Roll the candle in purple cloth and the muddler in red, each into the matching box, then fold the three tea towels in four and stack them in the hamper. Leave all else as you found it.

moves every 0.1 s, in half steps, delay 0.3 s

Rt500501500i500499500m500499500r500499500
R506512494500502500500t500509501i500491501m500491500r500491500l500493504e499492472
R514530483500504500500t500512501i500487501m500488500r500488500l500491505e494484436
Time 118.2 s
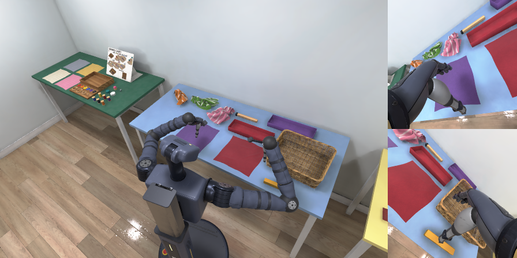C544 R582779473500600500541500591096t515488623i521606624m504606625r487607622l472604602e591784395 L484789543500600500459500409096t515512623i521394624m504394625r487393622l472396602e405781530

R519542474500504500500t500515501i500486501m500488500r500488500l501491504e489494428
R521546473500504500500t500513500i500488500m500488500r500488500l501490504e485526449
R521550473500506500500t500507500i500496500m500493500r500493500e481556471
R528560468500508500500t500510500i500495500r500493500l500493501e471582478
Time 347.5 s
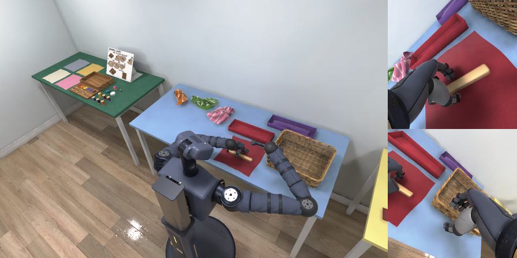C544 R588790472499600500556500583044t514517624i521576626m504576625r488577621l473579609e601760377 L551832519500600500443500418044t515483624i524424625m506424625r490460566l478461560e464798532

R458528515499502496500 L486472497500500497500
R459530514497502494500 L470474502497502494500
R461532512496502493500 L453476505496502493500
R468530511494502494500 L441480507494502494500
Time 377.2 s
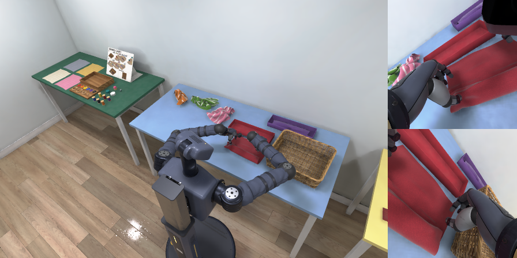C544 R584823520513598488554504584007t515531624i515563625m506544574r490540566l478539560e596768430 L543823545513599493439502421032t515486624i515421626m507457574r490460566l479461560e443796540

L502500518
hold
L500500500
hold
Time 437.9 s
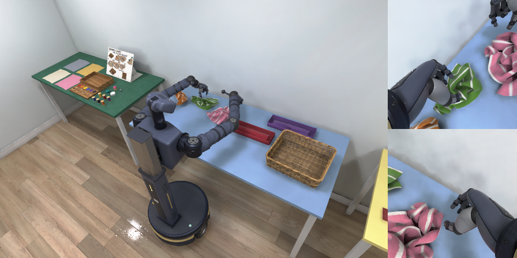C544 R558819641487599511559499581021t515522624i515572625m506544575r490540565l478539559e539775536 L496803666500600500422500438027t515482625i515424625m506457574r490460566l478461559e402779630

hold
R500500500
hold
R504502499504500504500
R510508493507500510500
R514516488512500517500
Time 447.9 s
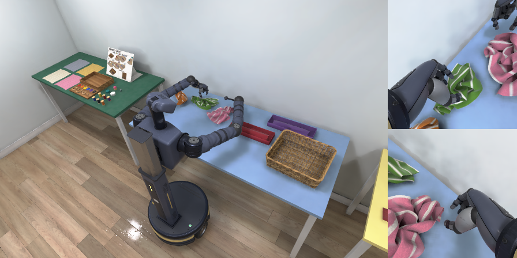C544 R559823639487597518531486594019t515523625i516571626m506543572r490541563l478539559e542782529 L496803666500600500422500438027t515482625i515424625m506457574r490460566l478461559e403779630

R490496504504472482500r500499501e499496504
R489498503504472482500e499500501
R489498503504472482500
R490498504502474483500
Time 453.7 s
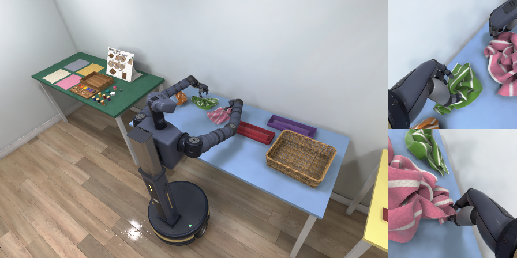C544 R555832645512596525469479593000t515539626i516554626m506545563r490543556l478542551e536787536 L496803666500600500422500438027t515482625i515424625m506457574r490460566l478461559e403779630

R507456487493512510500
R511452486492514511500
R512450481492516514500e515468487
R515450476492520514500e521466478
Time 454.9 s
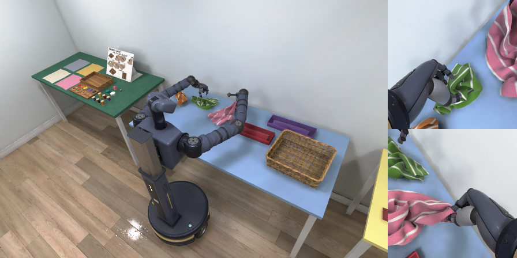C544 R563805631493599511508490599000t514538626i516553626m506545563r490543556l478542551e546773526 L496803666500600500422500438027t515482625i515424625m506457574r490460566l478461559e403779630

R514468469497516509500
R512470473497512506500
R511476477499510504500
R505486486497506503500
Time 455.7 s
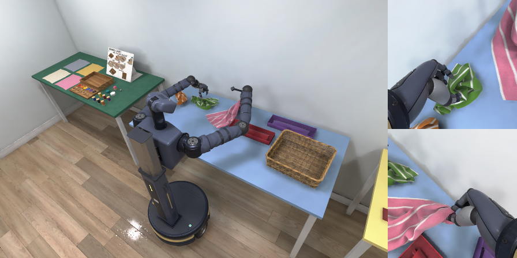C544 R568792619484598509528495596000t514538626i516553626m506545563r490543556l478542551e551766516 L496803666500600500422500438027t515482625i515424625m506457574r490460566l478461559e403779630

hold
hold
R499500501
hold
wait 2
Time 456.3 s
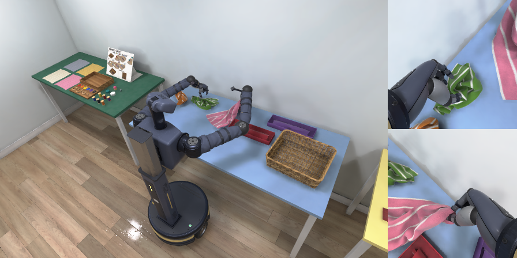C544 R568792619484598510528495596000t514538626i516553626m506545563r489543556l478542551e551766516 L496803666500600500422500438027t515482625i515424625m506457574r490460566l478461559e403779630

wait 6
R493486499501502499500 L493498493497496497500
R487474499503504497500 L486494486493492493500
R482464499504506496500 L480492481490490487500
R476460499504506496500 L478492479488488486500
R476456499504506496500 L477494478487486485500
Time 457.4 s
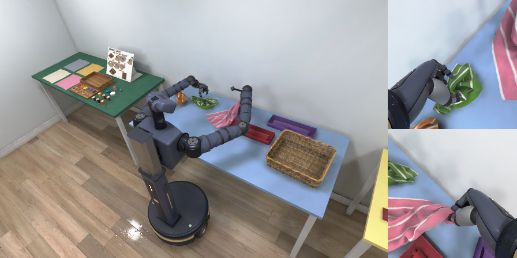C544 R568791619485598510529495596000t514538626i516553626m506545563r489543556l478542551e551766516 L495803666501600499422500437027t515482625i515424625m506457574r490460566l478461559e402780631

R476454499503506494500 L477494475486486483500
R473450499504508493500e500472494 L475492474484484482500
R469446498506508494500e500468494 L474492472484484482500
R467442496506508494500 L473492471483482481500
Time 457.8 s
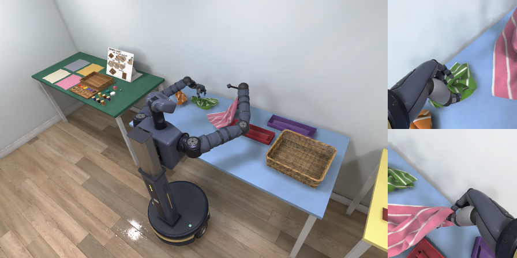C544 R563783619489598514533491594000t514538626i516553626m506545563r489543556l478542551e552763514 L491802661511599492429502430027t515482625i515424625m506457574r490460566l478461559e394783631

R467442496506508494500 L474492469483482481500
R466440498506508494500 L474496469481482479500
R463438498506510494500 L475496468481482479500
R460438498505510491500 L475496468484482479500
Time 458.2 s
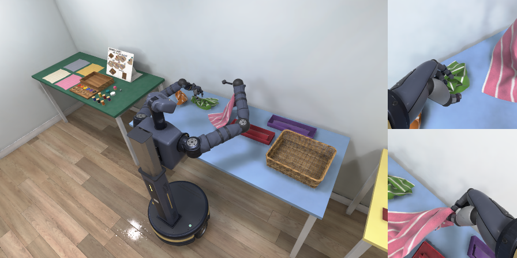C544 R557772619494598518538486592000t514538626i516553626m506545563r489543556l478542551e552757513 L486800655527595483438503421027t515482625i515424625m506457574r490460566l478461559e385788631

R460436498505510491500 L478498468487482476500
R462436497505508491500 L480500466490482476500
R462436497507508493500e486458506 L480500466490484476500e452518484
R462438497507508493500 L480500466492486476500
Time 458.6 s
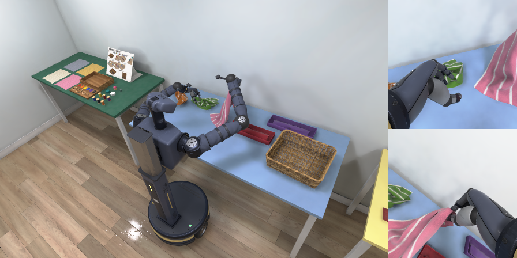C544 R550759619501598522543480588000t514538626i516553626m506545563r490543556l478542551e550750514 L482798648544587476450501413027t515482625i515424625m506457574r490460566l478461559e375793629

R459436497505508491500 L480500466492484476500
R459440497505508491500 L481500468491484478500
R460440495507508493500 L482502472493486479500
R463442495507508493500 L485500472494486477500
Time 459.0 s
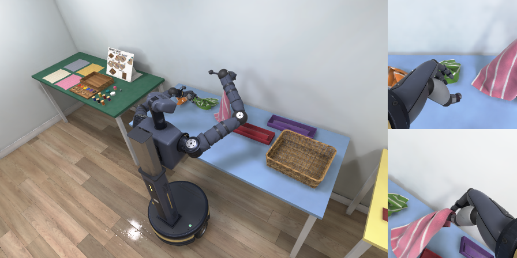C544 R542745619508596527547473584000t514539626i516553626m506545563r489543556l478542551e547742516 L478798641562575477462503408027t515482625i515424625m506457574r490460566l478461559e365797625

R463444495505508491500 L484500471494486477500
R466448495504508493500 L484502473494488480500
R466450495506506494500e475462509 L487502476494488483500
R469454495506506494500 L490502479494488483500
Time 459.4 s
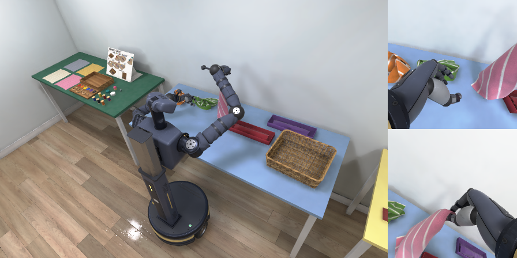C544 R534732618515594530550466579000t514539626i516553626m506545563r489543556l478542551e542734519 L474798635576562481473503404027t515482625i515424625m506457574r490460566l478461559e357803620

R472458495504506496500 L491502480495490485500
R474464498504506496500 L493504482497492486500
R479470499503504494500 L494502486497492489500
R487482499 L497502492
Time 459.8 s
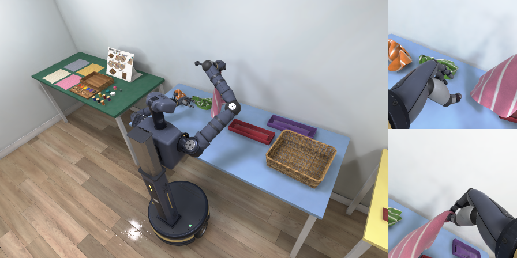C544 R527721617522592533553461575000t514539626i516553626m506545563r489543556l478542551e537727521 L472797630585550486483502401027t515482625i515424625m506457574r490460566l478461559e353808615

L500500497499498499500
L501500499499500499500
hold
hold
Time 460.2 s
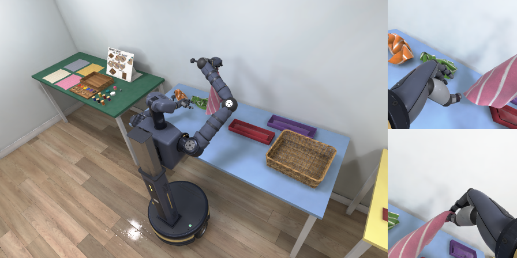C544 R522715617526591534554458573000t514539626i516553626m506545563r489543556l478542551e533723523 L470798627590543490488500401027t515482625i515424625m506457574r490460566l478461559e352812612

hold
hold
hold
hold
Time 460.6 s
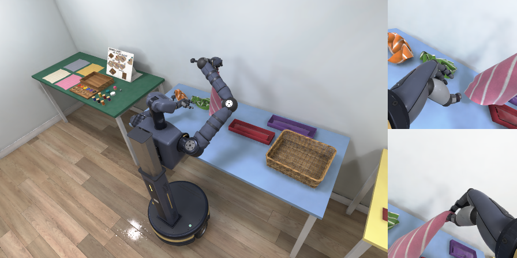C544 R522715617526591534554458573000t514539626i516553626m506545563r489543556l478542551e533723523 L471798627590543489488500401027t515482625i515424625m506457574r490460566l478461559e352812612

hold
hold
hold
hold
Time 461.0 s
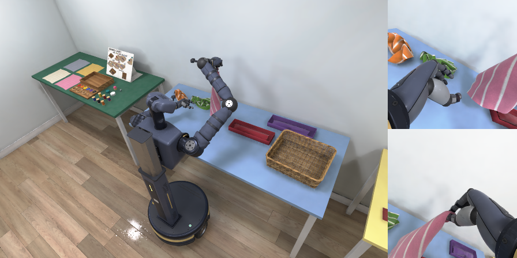C544 R522715617526591534554458573000t514539626i516553626m506545563r489543556l478542551e533723523 L471798627590543489488500401027t515482625i515424625m506457574r490460566l478461559e352812612

hold
hold
hold
hold
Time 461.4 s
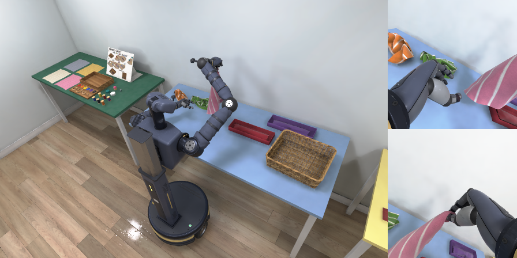C544 R522715617526591534554458573000t514539626i516553626m506545563r489543556l478542551e533723523 L471798627590543489488500401027t515482625i515424625m506457574r490460566l478461559e352812612

hold
hold
hold
hold
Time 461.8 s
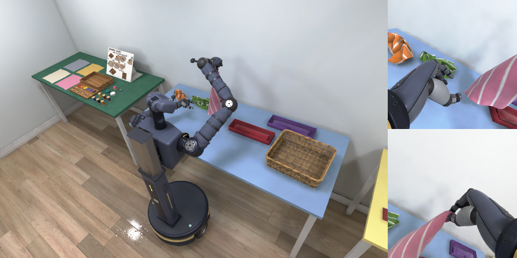C544 R522715617526591534554458573000t514539626i516553626m506545563r489543556l478542551e533723523 L471798627590543489488500401027t515482625i515424625m506457574r490460566l478461559e352812612

hold
hold
hold
hold
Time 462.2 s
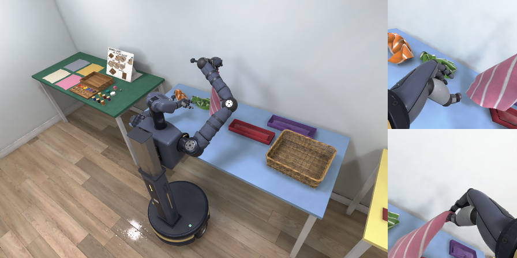C544 R522715617526591534554458573000t514539626i516553626m506545563r489543556l478542551e533723523 L471798627590543489488500401027t515482625i515424625m506457574r490460566l478461559e352812612

hold
hold
hold
hold
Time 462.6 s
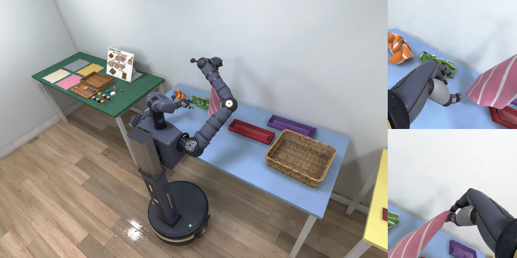C544 R522715617526591534554458573000t513539626i516553626m506545563r489543556l478542551e533723523 L471798627590543489488500401027t515482625i515424625m506457574r490460566l478461559e352812612

hold
hold
hold
hold
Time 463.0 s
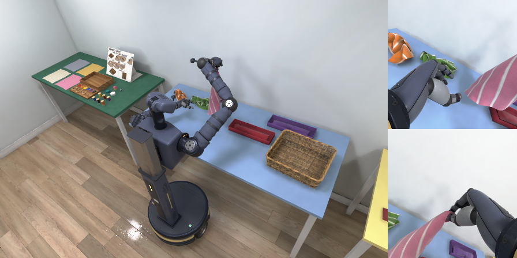C544 R522715617526591534554458573000t513539626i516553626m506545563r489543556l478542551e533723523 L471798627590543489488500401027t515482625i515424625m506457574r490460566l478461559e352812612

hold
hold
hold
hold
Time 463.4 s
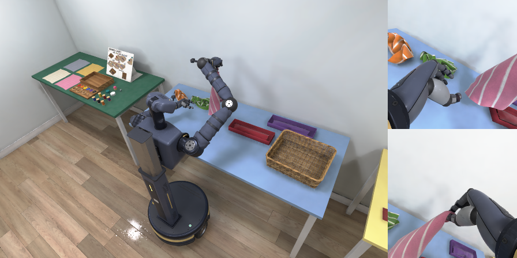C544 R522715617526591534554458573000t513539626i516553626m506545563r490543556l478542551e533723523 L471798627590543489488500401027t515482625i515424625m506457574r490460566l478461559e352812612

hold
hold
hold
hold
hold
